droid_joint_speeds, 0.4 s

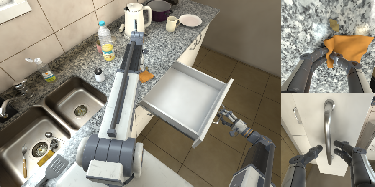R joints 17 59 235 81 -86 -123, 651 -98 802, 26 95 -16, 1 17 99, 27, tips 0 -23 146, 12 22 147, -12 22 146. L joints 30 88 159 0 -88 50, 551 461 919, 0 0 -100, -17 -98 0, 0, tips 0 12 145, 12 -5 147, -12 -6 147. Torso joints 675. Camera 19 43 1634, 46 34 -82, 60 -80 0

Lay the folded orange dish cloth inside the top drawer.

[0.19, 0.04, -0.007, -0.10, -0.17, 0.01, 0.78, 0.000, 0.000, 0.000, 0.000, 0.000, 0.000, 0.000, 0.000, 0.000, 0.02, 0.13, 0.008, 0.14, -0.25, 0.05, 1.00, 0.000, 0.000, 0.000, 0.000, 0.000, 0.000, 0.000, 0.000, 0.000, 0.000]
